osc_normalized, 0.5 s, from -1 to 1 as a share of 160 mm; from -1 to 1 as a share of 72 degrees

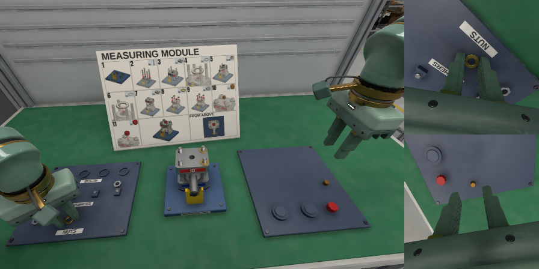R 469 -295 142, 0 0 -100, 100 8 0, 30. L 372 306 12, 0 0 -100, -58 82 0, 19. Base. Camera 183 0 434, 75 0 -67, 0 -100 0

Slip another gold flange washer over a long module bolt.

[0.000, 0.000, 0.000, 0.000, 0.000, 0.000, 0.46, -0.008, -0.007, 0.302, 0.000, 0.000, 0.000, 0.76, 0.000, 0.000, 0.000]
